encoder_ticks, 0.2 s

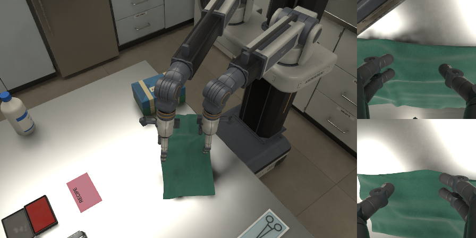R joints -32 92 267 0 -79 154, 680 223 944, 19 12 -98, -52 -83 -20, 62, tips 0 -40 145, 12 39 147, -12 40 147. L joints 13 91 59 4 -88 -137, 535 269 931, 7 -5 -100, 56 83 0, 63, tips 0 40 146, 12 -39 147, -12 -39 147. Torso joints 655. Camera 963 734 1810, -36 -53 -77, -82 57 0
1684,3090,267,2049,1152,3806,62,0,-40,145,12,39,147,-12,40,147,2199,3086,59,2090,1049,489,63,0,40,146,12,-39,147,-12,-39,147,655

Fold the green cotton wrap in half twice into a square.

1678,3092,265,2050,1110,3813,63,0,-40,145,12,39,147,-12,39,147,2205,3095,61,2092,1048,488,63,0,40,146,12,-39,147,-12,-39,147,655
